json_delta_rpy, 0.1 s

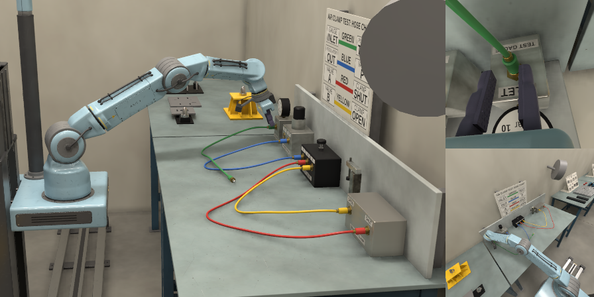R 775 221 937, 36 -1 -93, 0 100 -1, 27. Base. Camera 248 -1956 1519, 15 94 -30, 99 -16 2

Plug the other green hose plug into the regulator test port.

{"arm": {"position": {"x": -9.2, "y": -9.4, "z": 13.1}, "rotation": {"roll": 0.0, "pitch": -0.1, "yaw": -1.9}}}
